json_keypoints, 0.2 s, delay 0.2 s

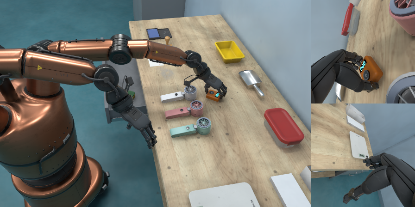R 595 93 350, 0 0 -100, 100 0 0, 81, tips 13 -10 103, 18 89 104, 3 89 105, -11 90 102. L 647 580 174, 7 26 -96, -99 -7 -9, 56, tips 13 -6 105, 18 -74 106, 3 -75 105, -10 -75 102. Camera 905 -287 989, -39 58 -72, 82 57 1
{"right": {"points": [595.4, 93.2, 470.0, 545.0, 93.1, 350.0, 645.6, 93.1, 349.9], "thumb": [12.5, -10.3, 103.3], "index": [17.8, 89.0, 104.3], "middle": [3.3, 89.5, 105.3], "ring": [-10.6, 89.9, 102.2]}, "left": {"points": [639.3, 548.7, 289.9, 609.6, 577.6, 171.1, 685.0, 582.8, 177.7], "thumb": [13.4, -5.9, 105.0], "index": [17.8, -74.1, 105.7], "middle": [3.5, -74.7, 105.2], "ring": [-10.4, -74.6, 102.3]}}

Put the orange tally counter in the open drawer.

{"right": {"points": [595.0, 93.0, 470.3, 544.7, 93.0, 350.3, 645.3, 93.0, 350.3]}, "left": {"points": [629.4, 541.2, 329.4, 607.4, 570.7, 211.2, 667.9, 574.8, 216.7], "thumb": [14.8, -46.2, 93.9], "index": [17.2, -49.5, 102.2], "middle": [4.1, -60.8, 103.2], "ring": [-10.5, -69.1, 102.3]}}
